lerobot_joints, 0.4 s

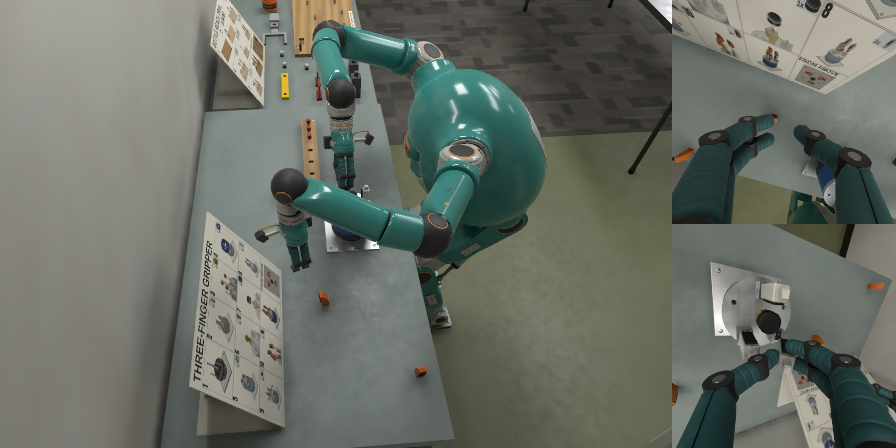R joints 142 29 -75 93 109 -67 -4, 391 210 200, 1 44 -90, -19 88 43, 8, tips 0 -13 144, 12 9 145, -12 15 147. L joints 121 93 -70 83 -77 107 -52, 523 435 202, 1 0 -100, 30 -95 0, 21, tips 0 19 146, 12 -19 147, -12 -18 147. Torso joints 334. Base. Camera 495 1137 1153, -6 -64 -77, -100 9 0
{"right_j1.pos": 142.2, "right_j2.pos": 28.7, "right_j3.pos": -74.9, "right_j4.pos": 92.5, "right_j5.pos": 108.8, "right_j6.pos": -66.9, "right_j7.pos": -4.0, "right_grip.pos": 6, "right_thumb_x.pos": 0.0, "right_thumb_y.pos": -12.8, "right_thumb_z.pos": 144.3, "right_index_x.pos": 11.5, "right_index_y.pos": 9.4, "right_index_z.pos": 144.6, "right_middle_x.pos": -11.5, "right_middle_y.pos": 14.8, "right_middle_z.pos": 146.6, "left_j1.pos": 121.3, "left_j2.pos": 93.3, "left_j3.pos": -69.7, "left_j4.pos": 83.3, "left_j5.pos": -77.2, "left_j6.pos": 106.9, "left_j7.pos": -51.8, "left_grip.pos": 16, "left_thumb_x.pos": 0.0, "left_thumb_y.pos": 19.4, "left_thumb_z.pos": 145.6, "left_index_x.pos": 11.5, "left_index_y.pos": -18.6, "left_index_z.pos": 146.6, "left_middle_x.pos": -11.5, "left_middle_y.pos": -18.1, "left_middle_z.pos": 146.6, "t1.pos": 333.6, "forward.pos": 0.0, "left.pos": 0.0, "turn_left.pos": 0.0}

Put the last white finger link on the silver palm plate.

{"right_j1.pos": 141.7, "right_j2.pos": 28.8, "right_j3.pos": -75.0, "right_j4.pos": 92.8, "right_j5.pos": 108.6, "right_j6.pos": -66.7, "right_j7.pos": -5.7, "right_grip.pos": 0, "right_thumb_x.pos": 0.0, "right_thumb_y.pos": -3.4, "right_thumb_z.pos": 140.4, "right_index_x.pos": 11.5, "right_index_y.pos": 9.1, "right_index_z.pos": 144.2, "right_middle_x.pos": -11.5, "right_middle_y.pos": -0.2, "right_middle_z.pos": 140.6, "left_j1.pos": 121.2, "left_j2.pos": 93.3, "left_j3.pos": -69.7, "left_j4.pos": 83.3, "left_j5.pos": -77.2, "left_j6.pos": 106.9, "left_j7.pos": -51.8, "left_grip.pos": 16, "left_thumb_x.pos": 0.0, "left_thumb_y.pos": 19.6, "left_thumb_z.pos": 145.6, "left_index_x.pos": 11.5, "left_index_y.pos": -17.8, "left_index_z.pos": 146.6, "left_middle_x.pos": -11.5, "left_middle_y.pos": -18.2, "left_middle_z.pos": 147.0, "t1.pos": 333.9, "forward.pos": 0.0, "left.pos": 0.0, "turn_left.pos": 0.0}
